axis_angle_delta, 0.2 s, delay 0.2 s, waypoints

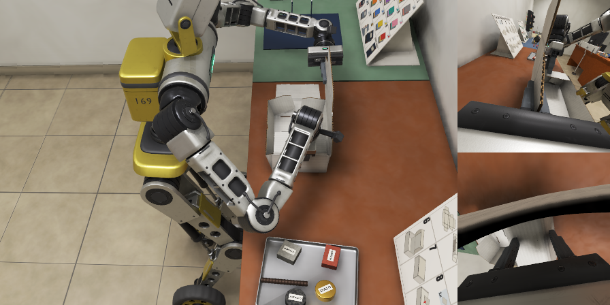R 365 -25 93, 0 38 -92, 0 -92 -38, 61. L 435 200 165, 3 -98 -21, -100 -2 -3, 3. Base. Camera 298 -1066 1221, -11 67 -74, 99 8 -7

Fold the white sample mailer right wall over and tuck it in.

right position: 0.0 0.0 -0.6; rotation: -0.91 0.32 -0.27 0.6; gripper: 6.1
left position: 0.0 0.0 0.0; rotation: -1.00 0.05 0.06 0.7; gripper: 0.0
base: 0.0 0.0 0.0
